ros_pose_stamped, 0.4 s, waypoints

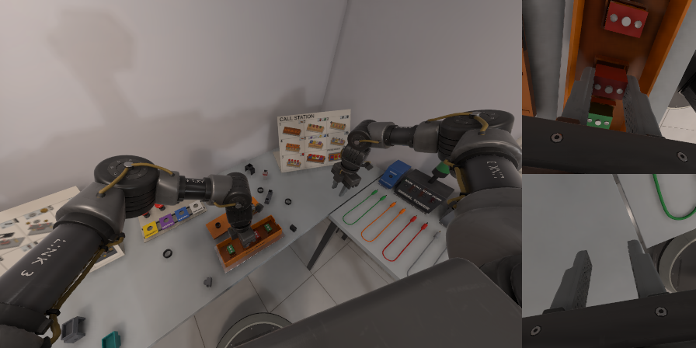R 511 -498 849, 0 -1 -100, -100 -9 0, 38. L 432 -47 800, 0 0 -100, -97 -26 0, 29. Base. Camera 128 -24 1458, 67 -21 -71, -29 -96 0
right_pose: {position: {x: 0.5113, y: -0.4979, z: 0.8492}, orientation: {x: 0.737, y: -0.676, z: 0.003, w: 0.002}}
right_gripper: {position: 0.0380}
left_pose: {position: {x: 0.4318, y: -0.0471, z: 0.7995}, orientation: {x: -0.792, y: 0.610, z: 0.000, w: 0.002}}
left_gripper: {position: 0.0290}
base: {forward: 0.0000, left: 0.0000, turn_left: 0.000}

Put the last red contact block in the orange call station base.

right_pose: {position: {x: 0.5113, y: -0.4981, z: 0.8491}, orientation: {x: 0.737, y: -0.676, z: 0.003, w: 0.001}}
left_pose: {position: {x: 0.4320, y: -0.0482, z: 0.7945}, orientation: {x: -0.792, y: 0.610, z: 0.000, w: 0.002}}
left_gripper: {position: 0.0002}
base: {forward: 0.0000, left: 0.0000, turn_left: 0.001}
